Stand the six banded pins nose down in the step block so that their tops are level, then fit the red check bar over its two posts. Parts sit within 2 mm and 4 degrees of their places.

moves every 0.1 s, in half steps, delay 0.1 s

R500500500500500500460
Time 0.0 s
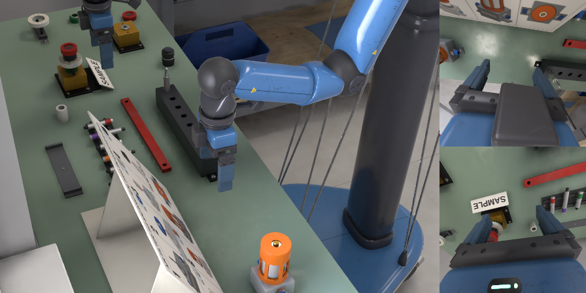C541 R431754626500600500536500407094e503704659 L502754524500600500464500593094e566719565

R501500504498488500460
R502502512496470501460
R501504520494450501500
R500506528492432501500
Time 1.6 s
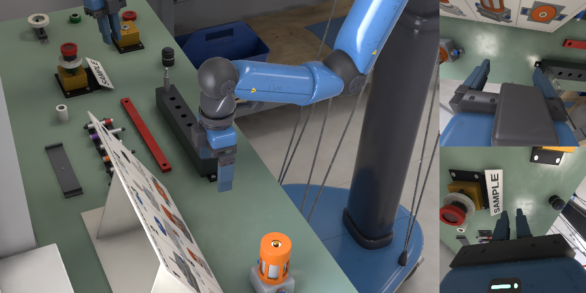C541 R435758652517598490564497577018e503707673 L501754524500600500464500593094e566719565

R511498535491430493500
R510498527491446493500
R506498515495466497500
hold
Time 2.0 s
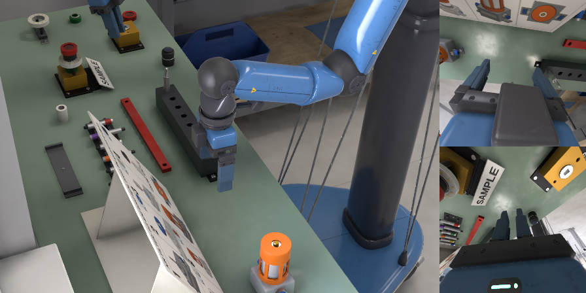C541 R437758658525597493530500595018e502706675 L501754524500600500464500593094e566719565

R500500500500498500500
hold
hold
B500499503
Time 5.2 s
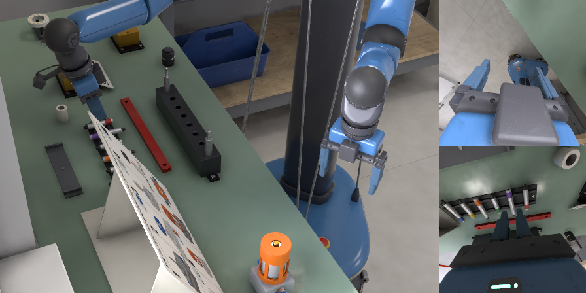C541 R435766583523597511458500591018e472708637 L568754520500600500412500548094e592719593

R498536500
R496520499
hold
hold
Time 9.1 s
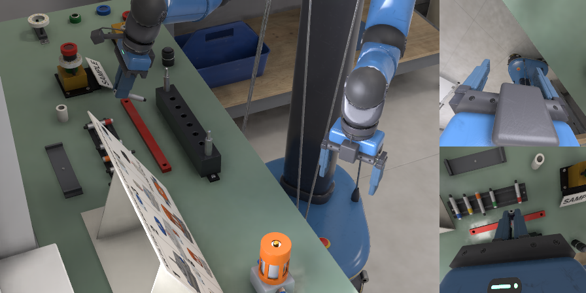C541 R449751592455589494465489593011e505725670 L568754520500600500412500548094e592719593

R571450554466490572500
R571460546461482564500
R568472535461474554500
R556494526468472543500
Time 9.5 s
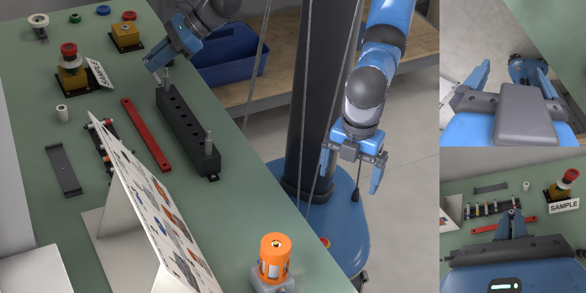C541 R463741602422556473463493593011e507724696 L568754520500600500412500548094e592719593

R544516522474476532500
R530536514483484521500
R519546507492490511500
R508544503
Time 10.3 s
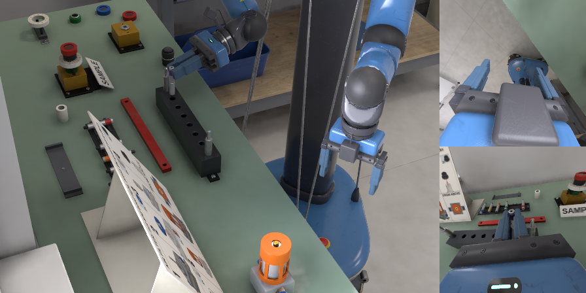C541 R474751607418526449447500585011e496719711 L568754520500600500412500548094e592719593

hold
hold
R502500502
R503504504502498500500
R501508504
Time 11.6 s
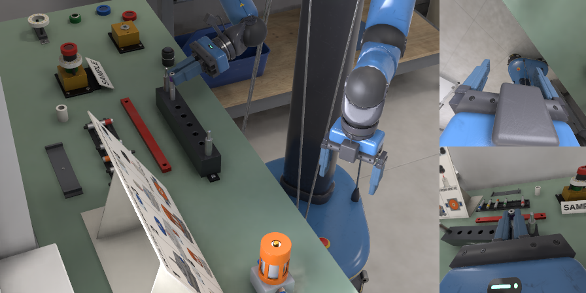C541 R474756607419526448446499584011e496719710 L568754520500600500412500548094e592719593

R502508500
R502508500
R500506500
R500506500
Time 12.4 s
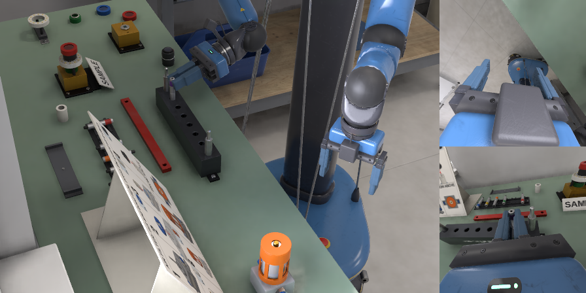C541 R474760607419526448446499584011e497720709 L568754520500600500412500548094e592719593

R502506502
R502506500
R500506500
R500506500
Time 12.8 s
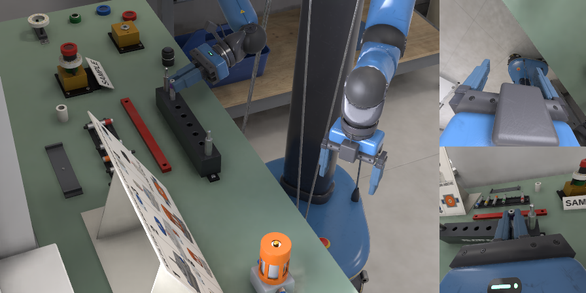C541 R474761607419526448446499584011e497720709 L568754520500600500412500548094e592719593

R502508500
R502508500
R500512500
R500500500
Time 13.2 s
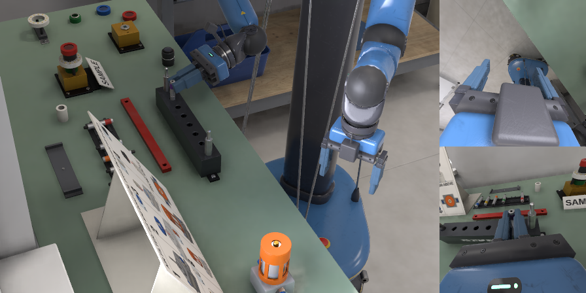C541 R474761607418525448446499584011e497720708 L568754520500600500412500548094e592719593

hold
hold
hold
hold
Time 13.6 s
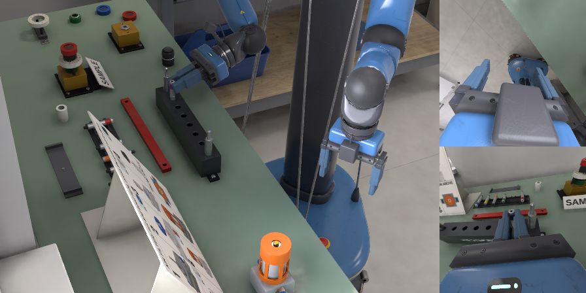C541 R474761607419526448446499584011e497720709 L568754520500600500412500548094e592719593

hold
R502484500
R502466498
R502452498
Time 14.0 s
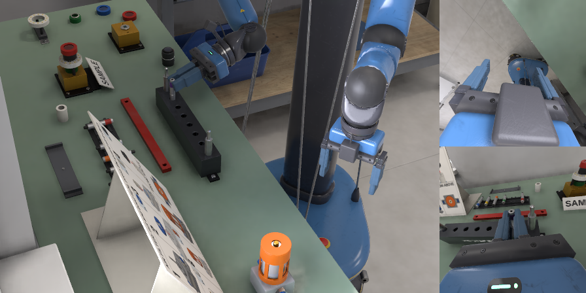C541 R474759607419527448446499584011e497720709 L568754520500600500412500548094e592719593

R502446498
R508456485
R514474472
R517494463500500500500
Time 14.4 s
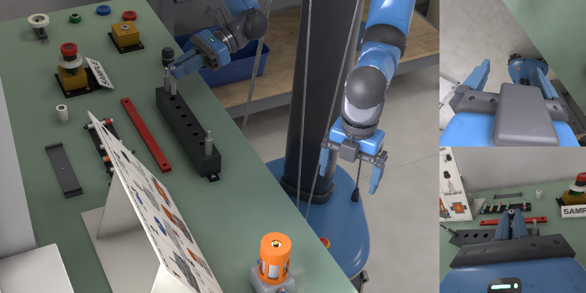C541 R475750605419527448446500584011e497719710 L568754520500600500412500548094e592719593

R515508463500498498500
R509518478
R503522495
R502516502
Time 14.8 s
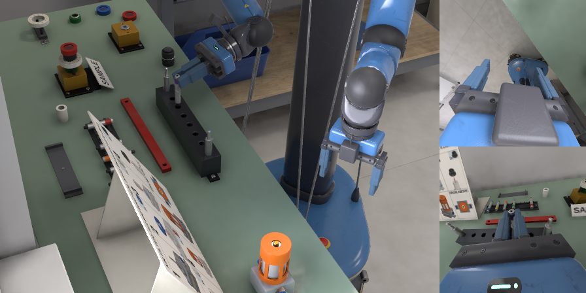C541 R478753599419527448445500584011e499722704 L568754520500600500412500548094e592719593

hold
R500500500
hold
hold
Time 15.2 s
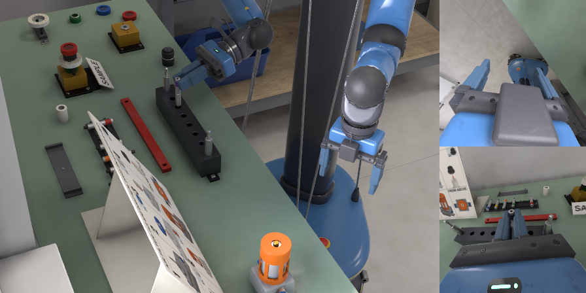C541 R478753599419527447445500584011e499722703 L568754520500600500412500548094e592719593

hold
hold
R500500502
R500504500
R500508500500502502500
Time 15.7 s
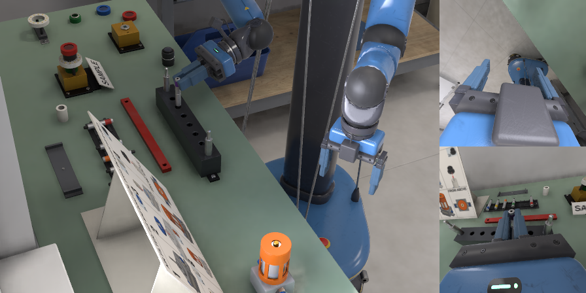C541 R478754599419527447445500584011e499722703 L568754520500600500412500548094e592719593

R500510500
R500512500500500500500
R500512502
R500510502
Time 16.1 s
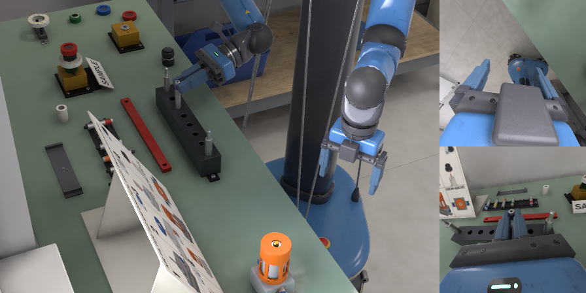C541 R478756599419527448446500584011e499722703 L568754520500600500412500548094e592719593

R500508500
R500506500
R500506500
R502506500
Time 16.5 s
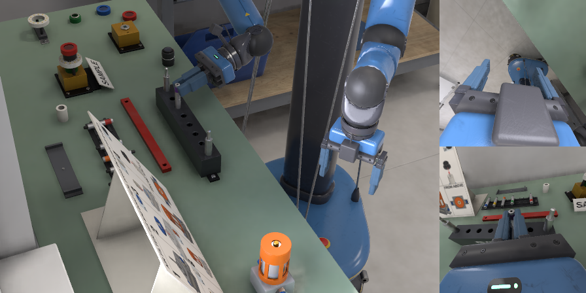C541 R478758599419527448446500584011e499722702 L568754520500600500412500548094e592719593

R500506500
R500506500
R500506500
R500506500
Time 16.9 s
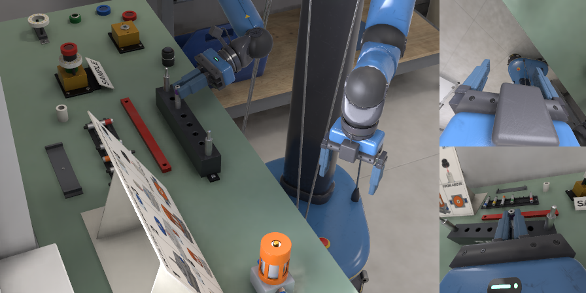C541 R478760599419527448446500584011e499722702 L568754520500600500412500548094e592719593

R500506500
R500506500
R500506500
R500506500
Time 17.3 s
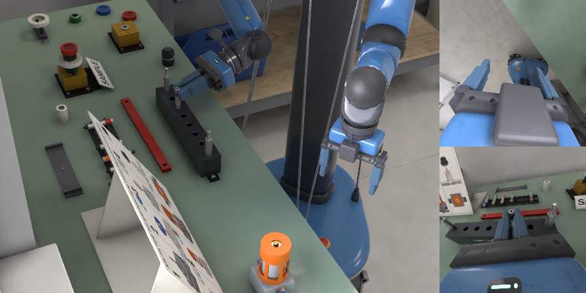C541 R478761599419527448446500584011e499722702 L568754520500600500412500548094e592719593

R500506502
R500506502
R500506500
R500506500
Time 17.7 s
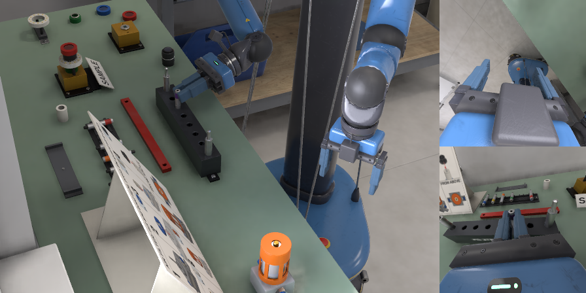C541 R478762599419527448446500584011e499723701 L568754520500600500412500548094e592719593

R500506500
R500508500
R500512500
R500514500
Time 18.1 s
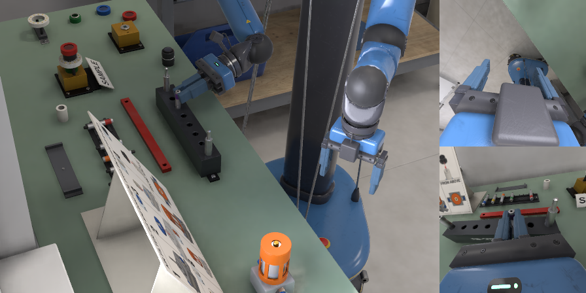C541 R478763599419525448446500584011e499723701 L568754520500600500412500548094e592719593

R498500498502500498500
hold
hold
hold
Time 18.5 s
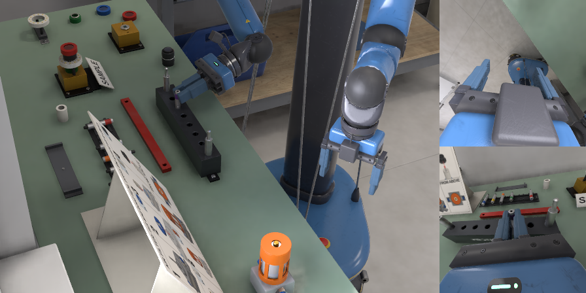C541 R478763599419527448446500584011e499723701 L568754520500600500412500548094e592719593

R500500500
hold
R500492500
R500476500
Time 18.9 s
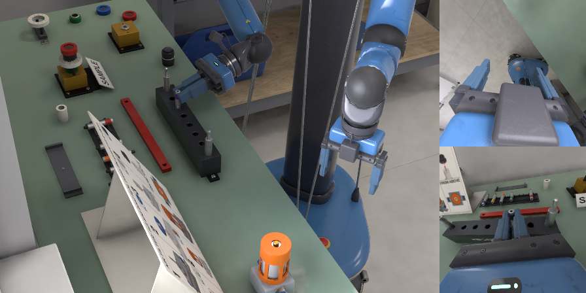C541 R478762599419527448446500584011e499723701 L568754520500600500412500548094e592719593

R500458502
R500446502
R503448495
R509462480
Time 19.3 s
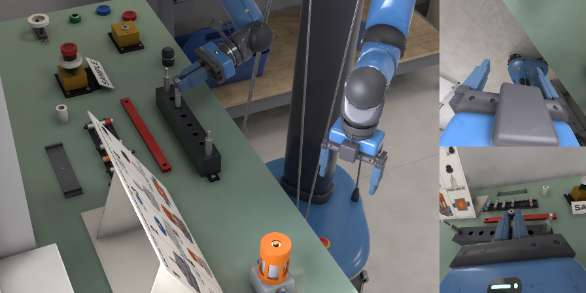C541 R478753599419527448446500584011e499722703 L568754520500600500412500548094e592719593

R515480467
R519496461500498500500
R517510467
R508522483
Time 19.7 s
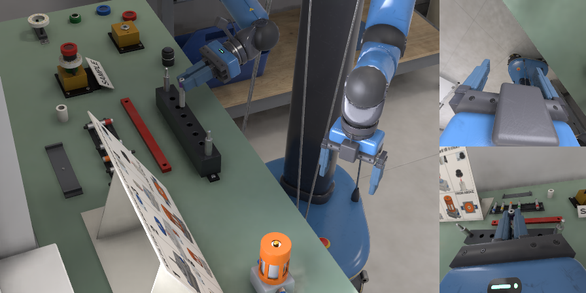C541 R481750592419527447445500584011e500723698 L568754520500600500412500548094e592719593

R501522496
hold
R500502502
hold
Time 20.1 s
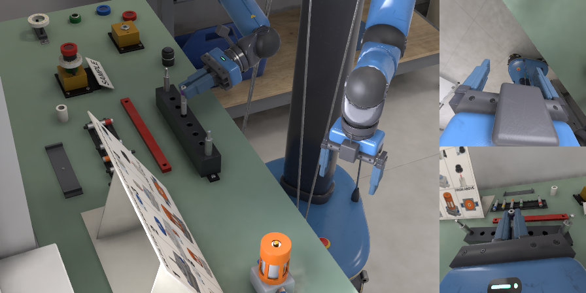C541 R482753591419527447445500584011e501724695 L568754520500600500412500548094e592719593

hold
hold
R500502500
R500504502
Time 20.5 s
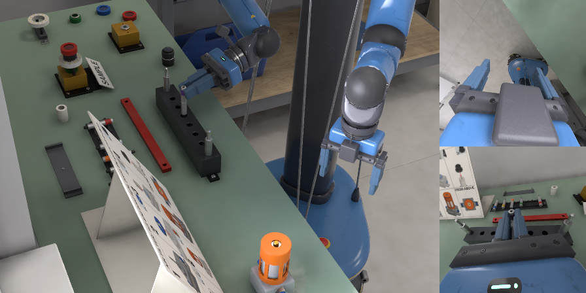C541 R482754591419527447445500584011e501724695 L568754520500600500412500548094e592719593

R498508502
R500510500
R500510500
R500510500
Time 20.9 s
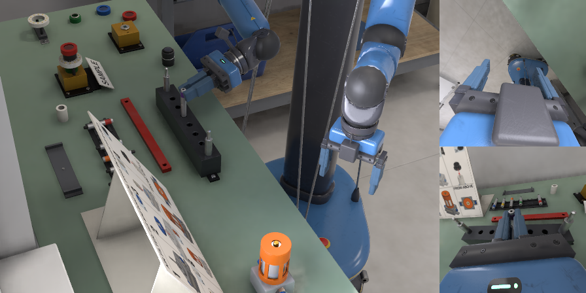C541 R482755591419527447445500584011e501724695 L568754520500600500412500548094e592719593

R500510500500502498500
R500508500
R500508500500500500500
R500506500
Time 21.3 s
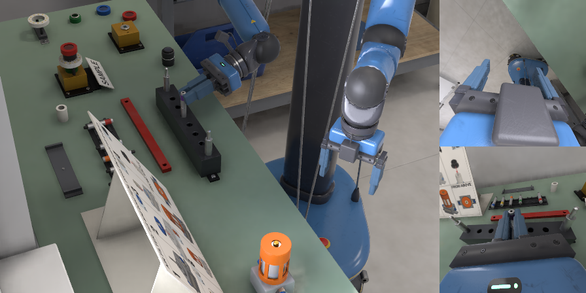C541 R482758591419527448446500584011e502724694 L568754520500600500412500548094e592719593

R500506500
R500506502
R500506502
R500506500
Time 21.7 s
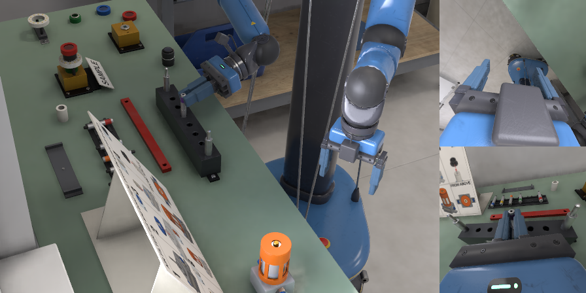C541 R482759591419527448446500584011e502724694 L568754520500600500412500548094e592719593

R500510500
R500512500
R498500498500500500500
R498500498502500498500
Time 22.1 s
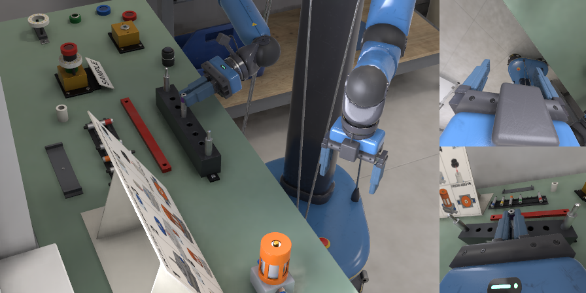C541 R482759591419525448446500584011e502724694 L568754521500600500412500548094e592719593

hold
hold
hold
hold
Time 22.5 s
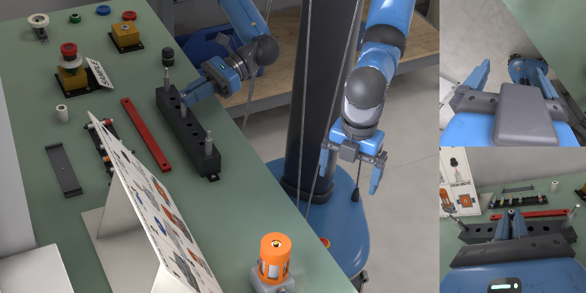C541 R482759591419526448446500584011e502724694 L568754520500600500412500548094e592719593

R500480500
R500460500
R505454493500500498500
R510460482
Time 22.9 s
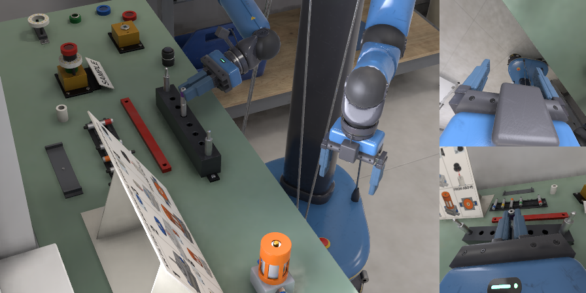C541 R482754591419527448446500584011e501724695 L568754520500600500412500548094e592719593

R517478467
R520500457
R513518468
R506526487
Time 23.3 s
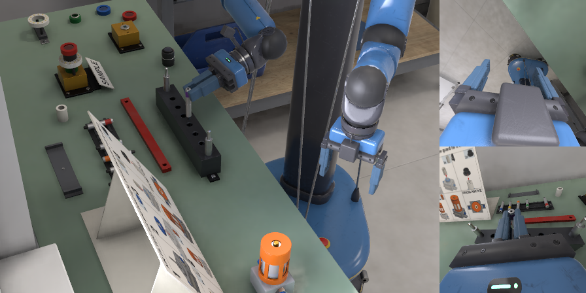C541 R485751583419527448446501584011e504725689 L568754520500600500412500548094e592719593

R502518500
hold
hold
hold
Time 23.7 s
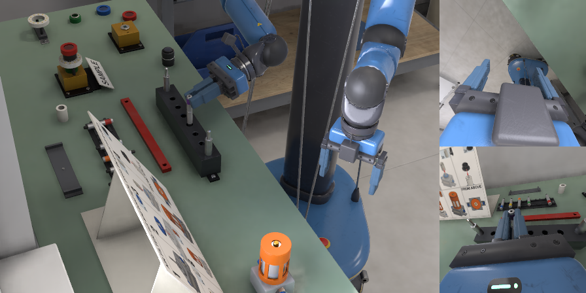C541 R485754583419527448446501584011e504725687 L568754520500600500412500548094e592719593

hold
hold
R500504500
R498506500500500502500
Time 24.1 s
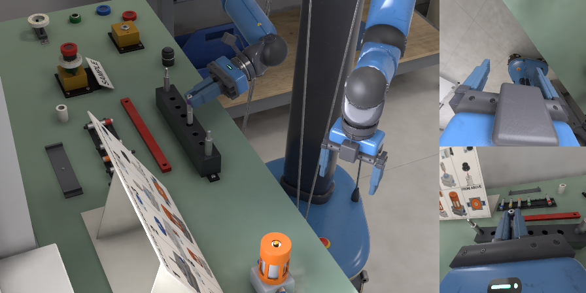C541 R485754583419527448446500584011e504725687 L568754520500600500412500548094e592719593

R500508500
R500510500
R500510500
R500510500
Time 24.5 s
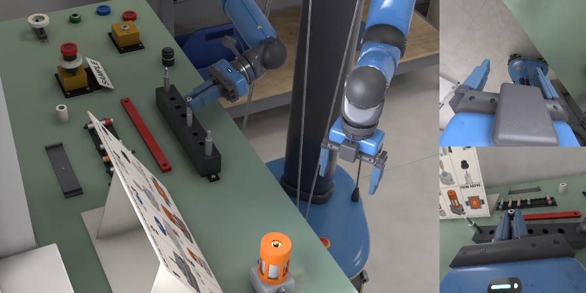C541 R485756583419526448446500584011e504725686 L568754520500600500412500548094e592719593

R500510500
R500508500
R500506500
R500504500
